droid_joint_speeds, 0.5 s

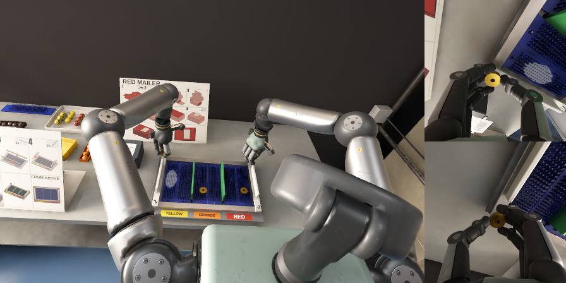R joints 116 6 -131 72 -62 36 34, 634 -86 56, 0 -1 -100, -53 85 -1, 23, tips 0 -17 145, 23 11 145, 0 23 148, -23 10 145. L joints 112 34 -121 73 -78 23 153, 628 309 57, -1 0 -100, -90 -44 1, 22, tips 0 16 144, 23 -8 144, 0 -24 148, -23 -8 144. Torso joints 668. Base. Camera -81 181 806, 73 -8 -68, 0 -99 11

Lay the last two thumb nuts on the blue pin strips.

[0.03, 0.02, 0.12, -0.04, -0.18, 0.00, -0.11, 0.94, 0.000, 0.006, -0.002, 0.000, -0.002, -0.001, 0.000, -0.007, -0.003, 0.000, -0.002, -0.001, 0.25, -0.11, -0.23, 0.07, 0.07, 0.24, -0.45, 0.94, 0.000, 0.013, 0.006, 0.000, -0.007, 0.002, 0.000, -0.011, 0.005, 0.000, -0.009, 0.004, 0.000, 0.000, 0.000, 0.000]
